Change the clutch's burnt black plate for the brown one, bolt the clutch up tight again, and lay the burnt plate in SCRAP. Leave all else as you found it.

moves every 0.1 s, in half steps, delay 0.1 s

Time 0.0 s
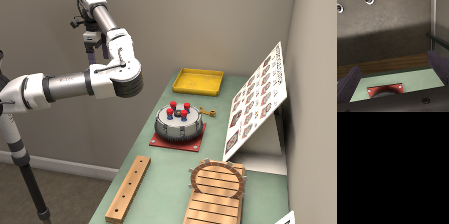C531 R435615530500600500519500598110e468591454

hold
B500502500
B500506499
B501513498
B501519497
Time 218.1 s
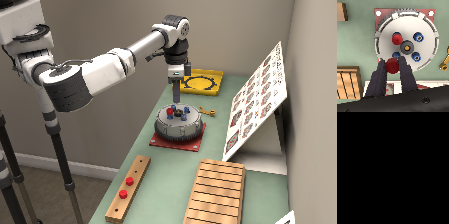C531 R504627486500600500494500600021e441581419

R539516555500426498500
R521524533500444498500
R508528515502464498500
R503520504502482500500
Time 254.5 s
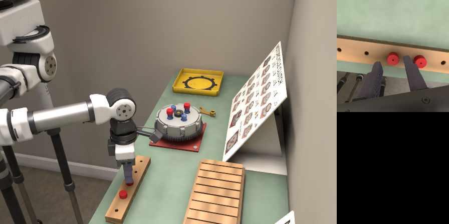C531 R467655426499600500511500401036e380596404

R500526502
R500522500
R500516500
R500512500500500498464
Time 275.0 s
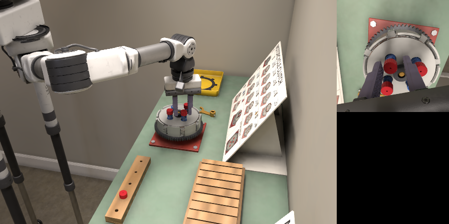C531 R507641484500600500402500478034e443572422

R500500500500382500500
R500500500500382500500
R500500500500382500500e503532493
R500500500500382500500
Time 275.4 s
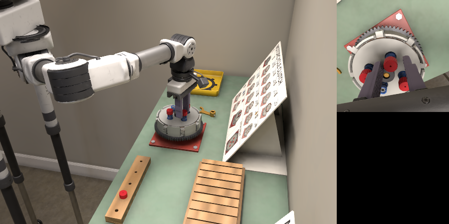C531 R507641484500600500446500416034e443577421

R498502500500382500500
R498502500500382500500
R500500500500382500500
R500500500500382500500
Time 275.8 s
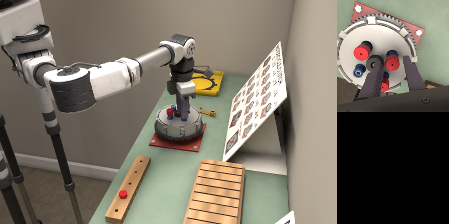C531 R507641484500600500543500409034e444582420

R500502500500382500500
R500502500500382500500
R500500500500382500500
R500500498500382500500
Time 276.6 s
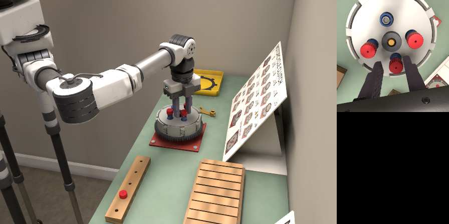C531 R507641484500600500580500560034e444589419

R500498502500382500500
R500500502500382500500
R500500500500382500500
R500500500500388500466
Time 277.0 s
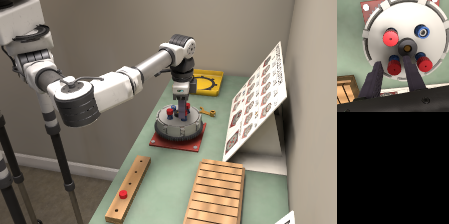C531 R507641484500600501503499600034e445591419

R500500500498418500500
R500500500498452500500
R500500500500478500500
hold
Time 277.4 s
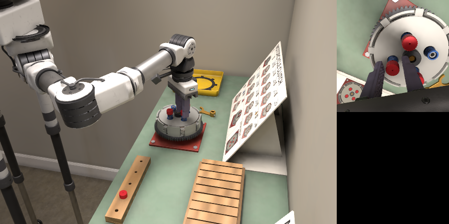C531 R507641484500600500451500587024e445592420

hold
hold
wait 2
R498500502500550500500e502504502
R498500502500600500500
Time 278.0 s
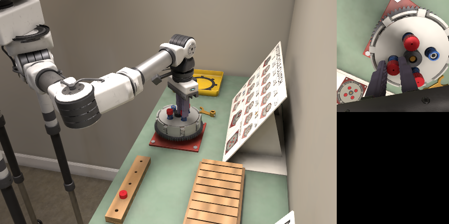C531 R507641484500600500455500589020e445592419

R498500502500618500500
R500500500500618500500
R500500498500618500500
R499500496500618500500
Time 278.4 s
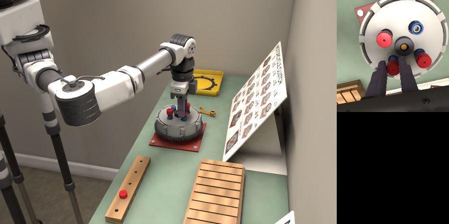C531 R507641485500600500539500592020e445591420

R499500494500618500500
R499500494500620500500
R499500492498620500500e495494497
R496500490498618500500e496490499
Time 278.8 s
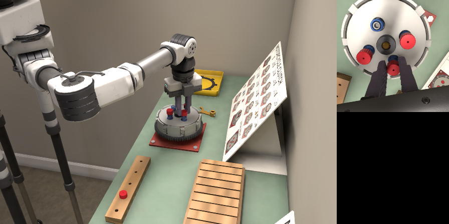C531 R508641485500600501593500538020e445588420

R494500489498618500500e493488497
R492500489498620502500e491486495
R490500489498620502500
R488500490498618502500
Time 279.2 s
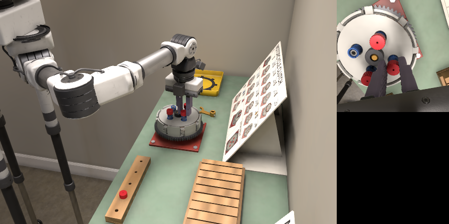C531 R509641485501600501587499451020e445586420

R486500490499618504500
R485500492499620506500
R485500494499618506500
R483500495499618506500
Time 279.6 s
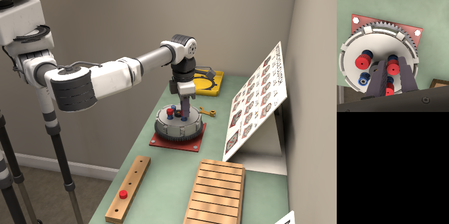C531 R509641484502600500516500401020e444582420

R483500497501618506500
R484500499501618506500e496484501
R484500501501618506500
R486500500503616504500
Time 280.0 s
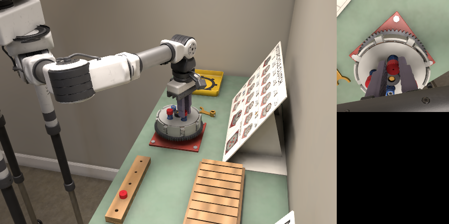C531 R509642484502600499425501434020e443577421

R486498502503616504500
R488498502503612504514
R490498504503582504500
R490498504502548502500
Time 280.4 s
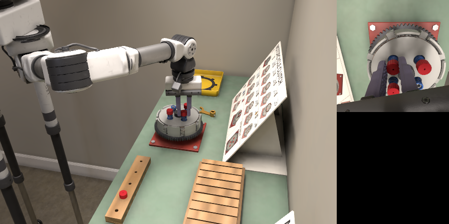C531 R508642484501600499401501511020e443571422

R492498503502520502500
R492498503502496502500
R498500498500450502500
R500502498500406502500e503530491
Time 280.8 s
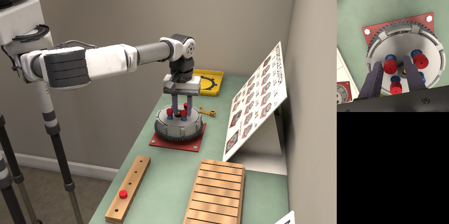C531 R507641484500600500402500518034e442570422

R500500500500386500500
R500500500500384500500
R500500500500382500500
R500500500500382500500
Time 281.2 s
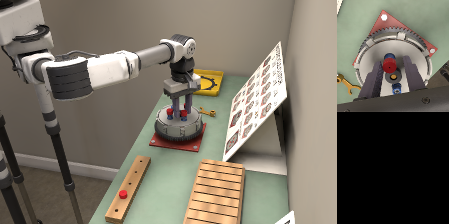C531 R507641484500600500421500438034e443576421

R500500500500382500500
R500500500500382500500
R500500500500382500500
R500500500500382500500e504526497
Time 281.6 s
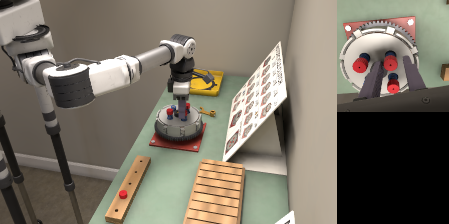C531 R507641484500600500499500400034e443580420

R500500500500382500500
R502500502500382500500
R500500502500382500500
R500500500500382500500
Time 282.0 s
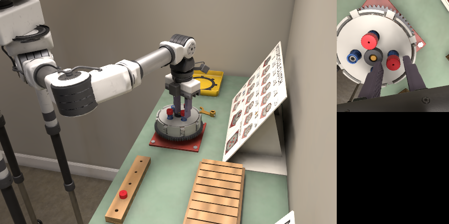C531 R508641484500600500577500437034e444585420

R500500500500382500500
R500500500500382500500
R500500500500382500500
R500502500500384500500
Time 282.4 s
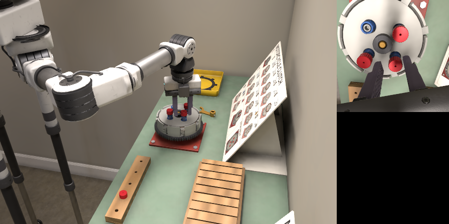C531 R508641484500600500598500521034e444587419

R500502500500384500500
R500500500500382500500e502516500
R500498500500382500500
R500500500500382500500
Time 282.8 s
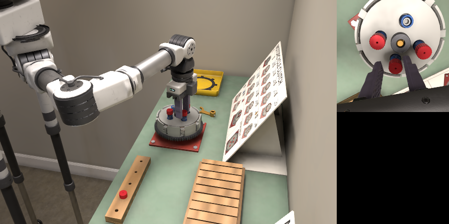C531 R507641484500600500546499589034e444590419

R500500500498382500500
R500500500498388500466
R502500500500418500500
R502500500500452500500
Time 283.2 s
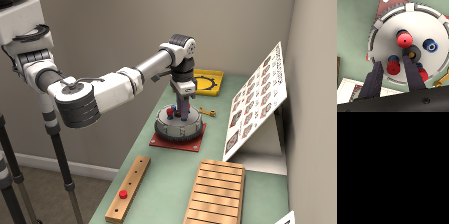C531 R507641484500600500464500593034e445592419

R500500500500478500500
R500500500
hold
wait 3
R500500500500550500500e502506502
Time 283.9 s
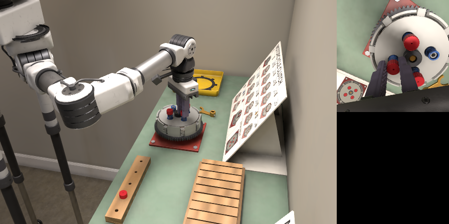C531 R508641484500600500451500587020e445592419

R500500500500600500500
R500500500500616500500
R500500498500618500500
R500500498500618500500
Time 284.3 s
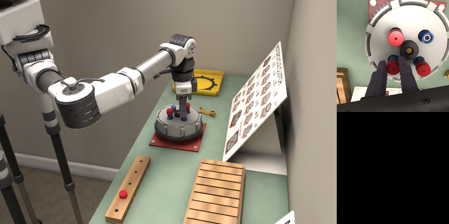C531 R508641484500600500507500600020e445592420

R499500496500618500500
R499500494500620500500
R499500492500620500500
R497500492500620500500
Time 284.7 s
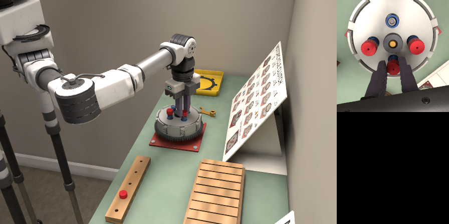C531 R508641485500600500582500557020e445589420

R495500491500620500500
R493500491498618502500e496490499
R492500489498618502500
R490500489498620502500
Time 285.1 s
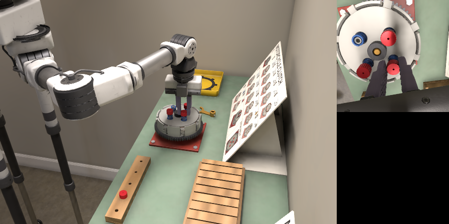C531 R509641485501600501599499483020e445587420

R488500490499620504500
R487500492499618504500
R485498494499618504500
R487498496499618506500
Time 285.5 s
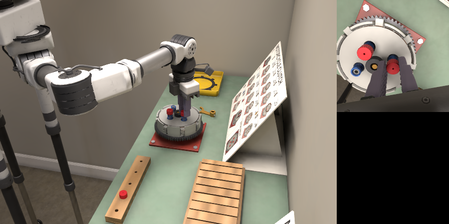C531 R509641484502600501538500408020e444583420

R488498498501618506500e498482502
R488498498501618504500e498484502
R488500498501618504500
R488500500501618504500
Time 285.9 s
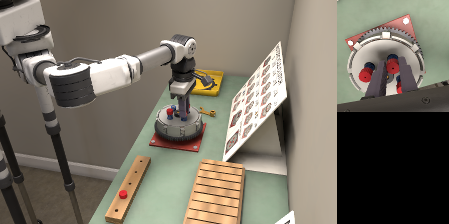C531 R509641484502600500452501412020e443579420

R490500500501618504500
R490500500503620504500
R492500499503616504500
R493500495500586502500
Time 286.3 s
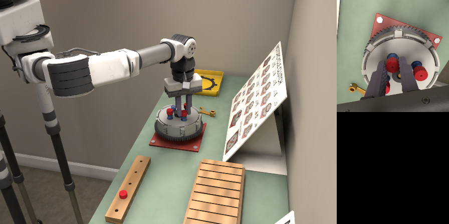C531 R508642485501600500402501481021e443574422

R491500495498550502500
R491500495498524502500
hold
R491500497
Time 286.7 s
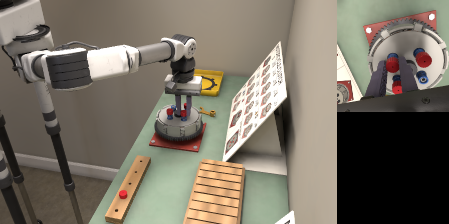C531 R508642484501600500403501524021e443571423

hold
R491500497500502502515
R491500497500502502514
hold
hold
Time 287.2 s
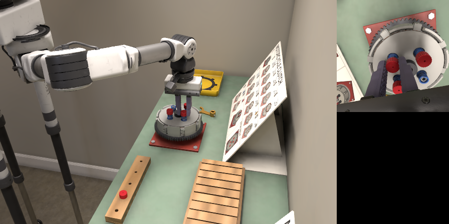C531 R508642484501600500403501525020e443571422

hold
hold
R500496500
R498476498
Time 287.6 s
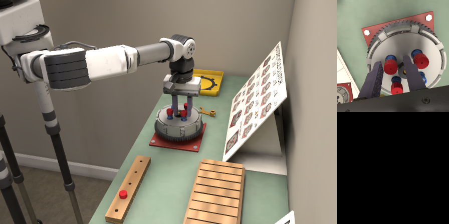C531 R507642484500600500403500525034e442570422

R497456492500496500500e490486500
R486454476500484500500e474490488
R475464455500472502505e457496474
R459482434500458500500e437506461
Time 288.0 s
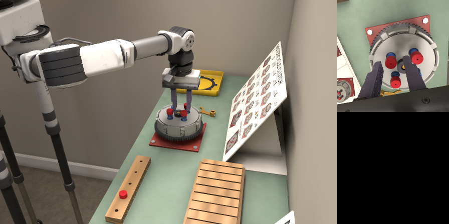C531 R506634482500600500402500520034e439568421

R447498419500448500500e420516454
R444504416500446500500e414524455
R446504415500446502505
R448504413500444502497
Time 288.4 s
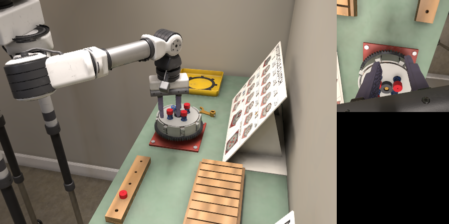C531 R495632465500600500401500484039e423571412

R448504411498444500500
R446506413498444500500
R443510418500444500507
R442508416500444500500
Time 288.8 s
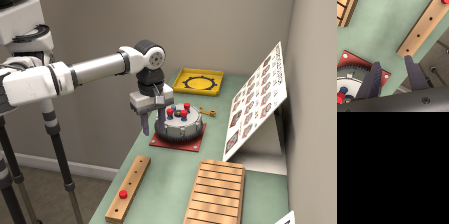C531 R485633449500600500414500450039e403576406

R444504412498444500500
R446506411498442502500e423532498
R450514415500442502500
R458540426500442500500
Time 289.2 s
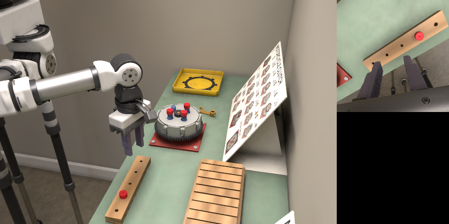C531 R471635427500600500447500415036e384583404

R465566443500442500500
R479576467500452500500
R494572485498466500500
R499558496498478500500
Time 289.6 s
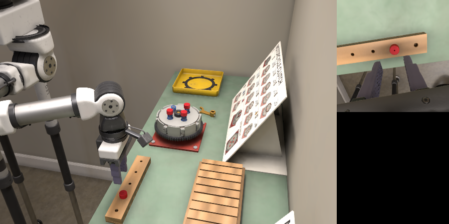C531 R464647415500600500485500401036e374593405

R500542500500484500500
R500522500
hold
hold
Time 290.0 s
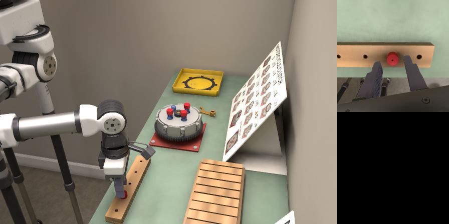C531 R464656414500600500498500400036e374597405

R500500500
R500502500
R500514500
R502526500
R502526500
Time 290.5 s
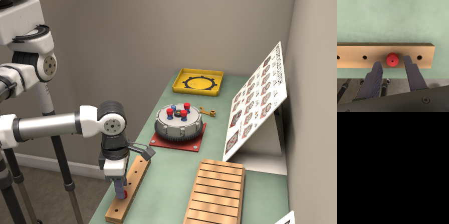C531 R464657414500600500498500400036e374598405

R502518502500500500464
R500508502
hold
hold
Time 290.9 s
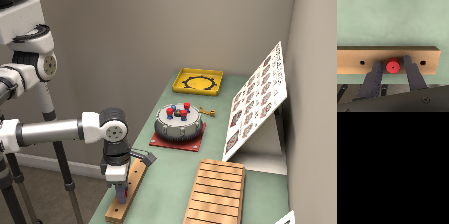C531 R464662414500600500498500400036e374600405

hold
hold
R500498500
R500484498
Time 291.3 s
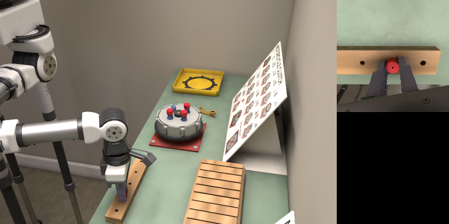C531 R464662414500600500497500400020e374600405

R500468498500492500500
R500458498500468500500
R500454498498442500500
R498452498500430500500
